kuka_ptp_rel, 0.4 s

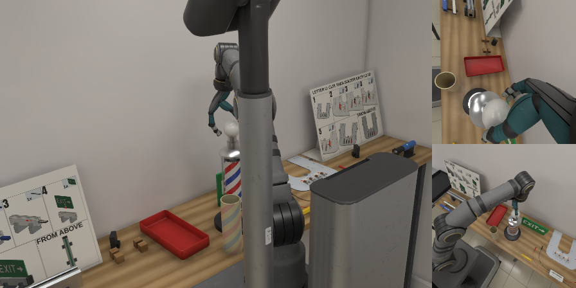R joints 24 27 -3 58 9 91 -64, 461 -192 337, -39 -29 -87, 70 52 -49, 66, tips 13 0 104, 18 79 106, 4 79 106. Torso joints 515. Base. Camera -574 607 831, 75 -54 -39, -60 -80 -6

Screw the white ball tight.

PTP_REL {A1 3.50, A2 -1.92, A3 7.54, A4 2.69, A5 -4.30, A6 5.28, A7 -46.98}
GRIP(66.5)
